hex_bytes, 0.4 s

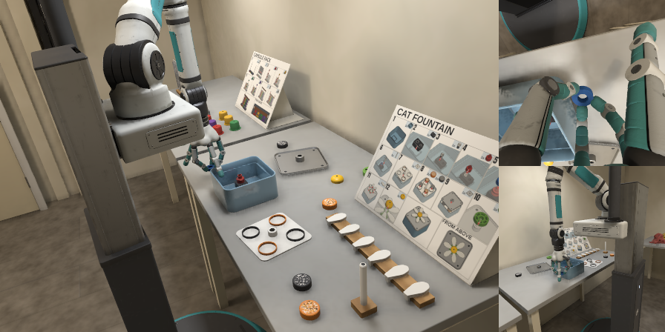R -223 611 1248, 3 100 -5, 71 1 71, 25, tips 0 -20 146, 99 -33 140, 13 18 146, -12 17 146, -97 -32 142. Base. Camera 686, -6 45 89, 99 14 0

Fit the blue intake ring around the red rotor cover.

7488095E081E81995FEF1800800800800800800800800800800800800800800800800800800
